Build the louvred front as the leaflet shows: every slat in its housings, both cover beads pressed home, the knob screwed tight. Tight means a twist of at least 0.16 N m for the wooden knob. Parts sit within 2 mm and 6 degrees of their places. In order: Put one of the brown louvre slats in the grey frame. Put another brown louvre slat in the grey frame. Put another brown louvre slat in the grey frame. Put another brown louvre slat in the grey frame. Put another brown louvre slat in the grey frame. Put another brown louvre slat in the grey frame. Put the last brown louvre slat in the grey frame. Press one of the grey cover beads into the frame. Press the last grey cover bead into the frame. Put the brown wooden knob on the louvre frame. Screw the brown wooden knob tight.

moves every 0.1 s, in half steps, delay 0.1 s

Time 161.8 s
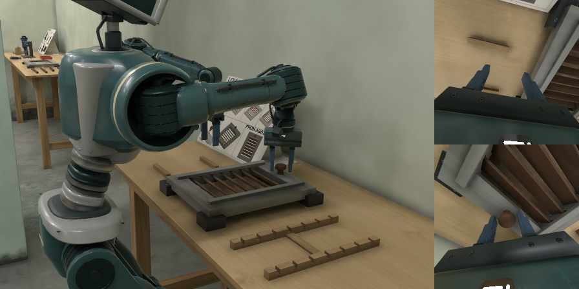C517 R551624586500600501400500501044e541547514 L495613620500600500549500413070e429542652

R500500500500386500500
R500498500500388500500
R498500498500386500500
R500500498500386500500
R500500500500386500500
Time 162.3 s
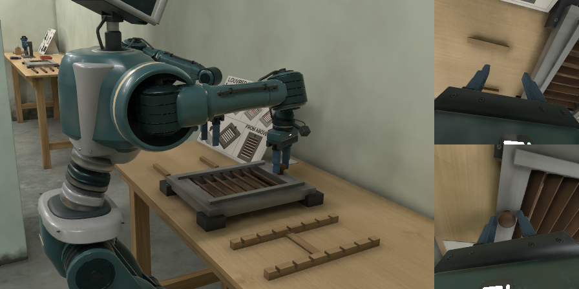C517 R551624585500600500448500415044e542550513 L495613620500600500549500413070e429542652

R502500500500386500500
R500502500500386500500
R500500500502386500500
R500500500500392500500
R502500500500410500500
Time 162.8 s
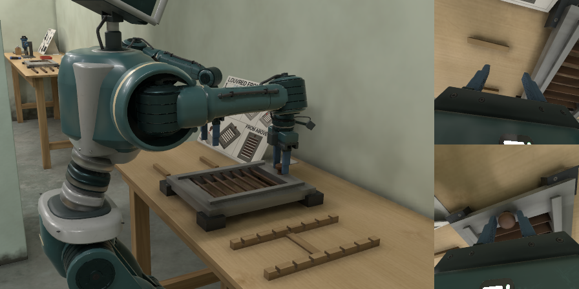C517 R551624585499600500546501411044e542552512 L495613620500600500549500413070e429542652

R500500502500436500500e500498502
R500500500500464500500
hold
hold
hold
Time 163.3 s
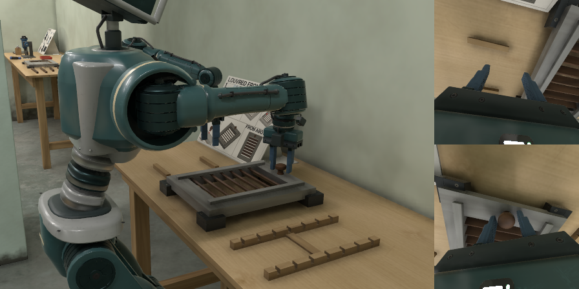C517 R551624585499600500584501445044e542552512 L495613620500600500549500413070e429542652

R500500500500500500460
R500500500500500500460
R500500500500500500460
R500500500500500500465
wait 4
R500500500500528500500
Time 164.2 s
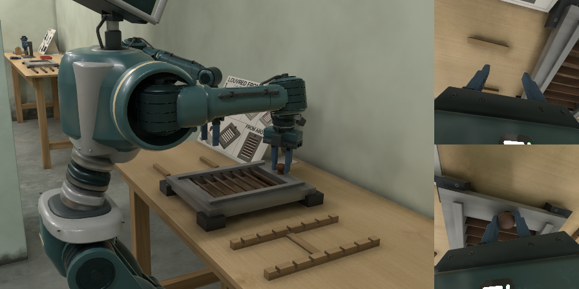C517 R551624585499600500584501445033e542552512 L495613620500600500549500413070e429542652

R500500500500560500500
R500500500500586500500
R500500500500600500500
R500500500500606500500
R500500500500602500500e498488502
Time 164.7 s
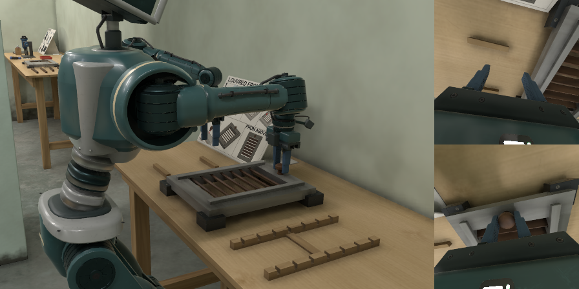C517 R551624585499600500542501409033e542552512 L495613620500600500549500413070e429542652

R500500500500584500500
R500500500500566500500 L500500500
R500500500500544500500
R500500500500528500500
R500500500500518500500
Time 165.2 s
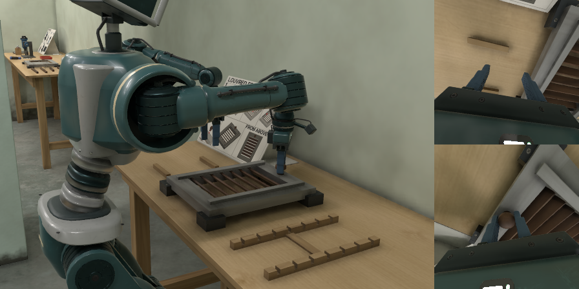C517 R551624585500600501474501403033e542550512 L495613620500600500549500413070e428543652

R500500500500512500500
hold
hold
R500500500500528500500
R498500500500558500500
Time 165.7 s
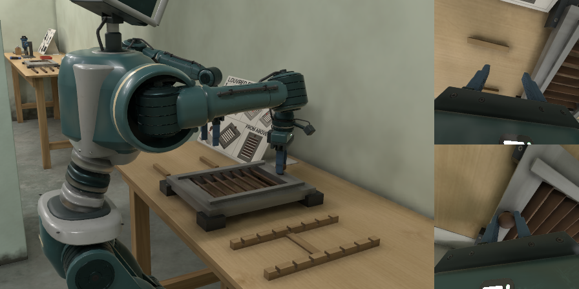C517 R551624585500600501465501406033e542550512 L495613620500600500549500413070e428543652

R498500502500584500500
R500500502500598502500
R500500502500606502500
R500500502500602500500
R500500502500584502500
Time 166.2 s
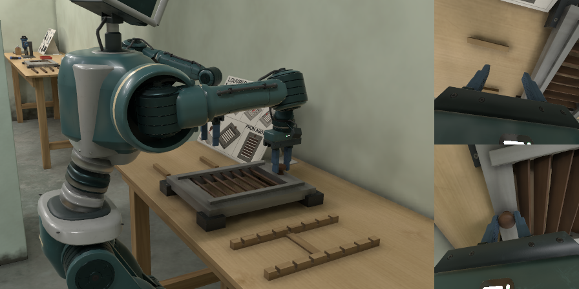C517 R551624585500600501415500447033e542549513 L495613620500600500549500413070e428543651

R500500502500564502500
R500500502500544500500
R500500502500530500500
R500500502500518500500
R500502502500512500500
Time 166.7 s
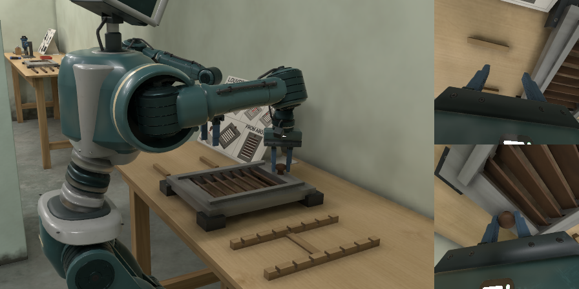C517 R551624585500600500400500507033e542548513 L495613620500600500549500413070e428543652

Re498494504
hold
hold
hold
R500500502500510500500
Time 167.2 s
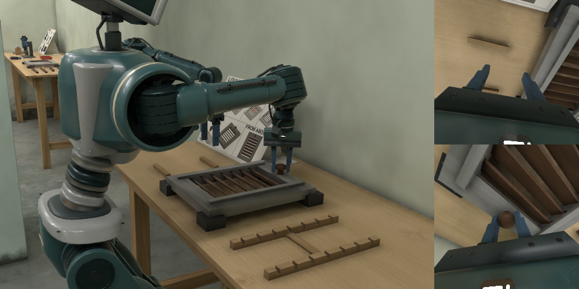C517 R551624585500600500401500512033e541547514 L495613620500600500549500413070e429543652

R500500502500518500500
R500500502500518500500
R500500502500516500500
R500500502500514500500
R500500502500510500500
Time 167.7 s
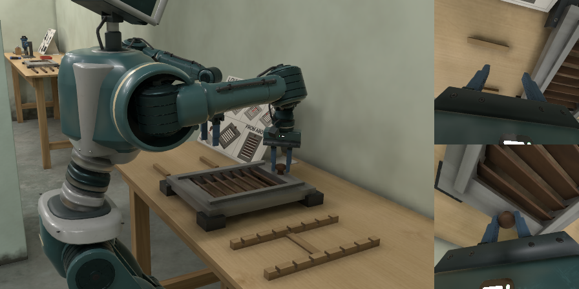C517 R551624585500600500403500523033e541547514 L495613620500600500549500413070e429543652

R500500502500506500500
hold
hold
R500500502500502500520
hold
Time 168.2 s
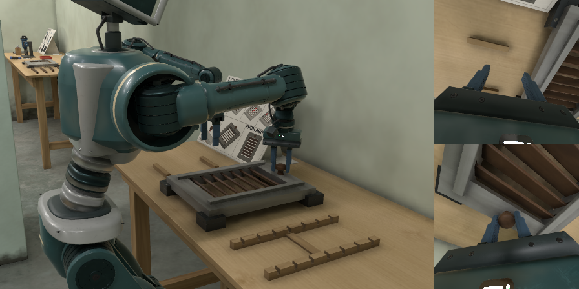C517 R551624585500600500404500527033e541547514 L495613620500600500549500413070e429543652

hold
hold
hold
hold
R500494500500500500503
R500480500
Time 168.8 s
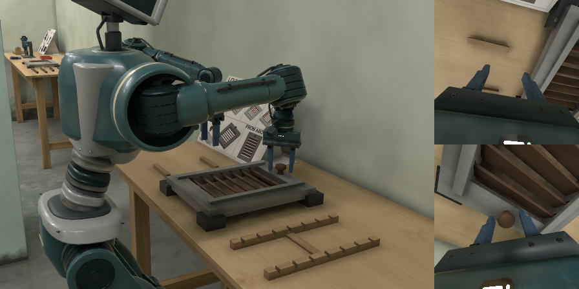C517 R551624585500600500404500528053e541547514 L495613620500600500549500413070e429543652

R500462496500500500505
R501446488
R506438470500500500503
R512436451
R514448433500500502504
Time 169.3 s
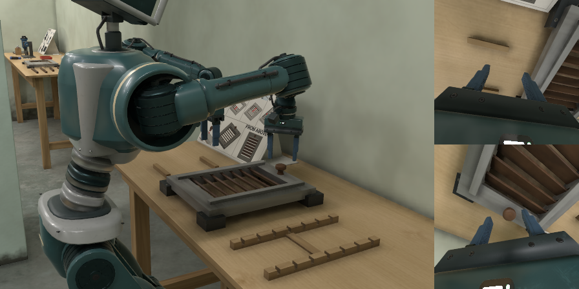C517 R552612581501600501404500528063e543540510 L495613620500600500549500413070e429543652

R513462421
R512476413500500500503
R515486409
R515494409e510484415
R514498415e505488422
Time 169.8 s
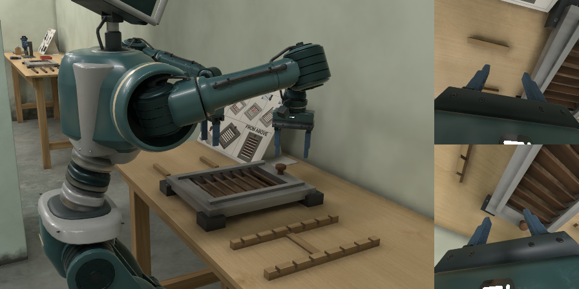C517 R555604559501600501404500528070e548533488 L495613620500600500549500413070e429543652

R510498433e502494436
R506498452e499496456
R503500472
R501500488
hold
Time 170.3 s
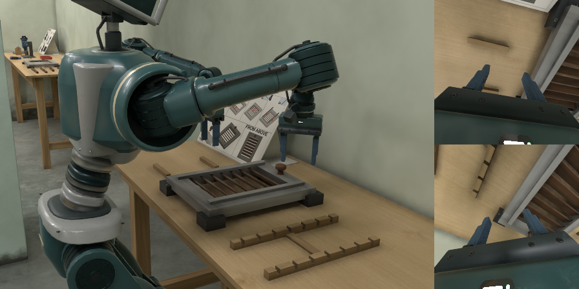C517 R557604546500600501404500528070e548531473 L495613620500600500549500413070e429543652

hold
hold
hold
hold
hold
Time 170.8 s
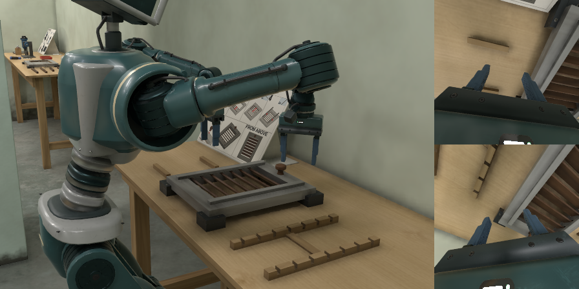C517 R557604546500600501404500528070e548531473 L495613620500600500549500413070e429543652

hold
hold
hold
hold
hold
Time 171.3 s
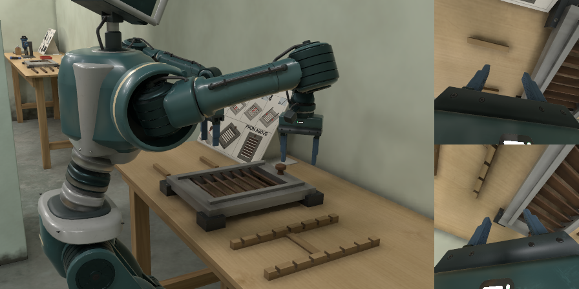C517 R557604546500600501404500528070e548531473 L495613620500600500549500413070e429543652

done
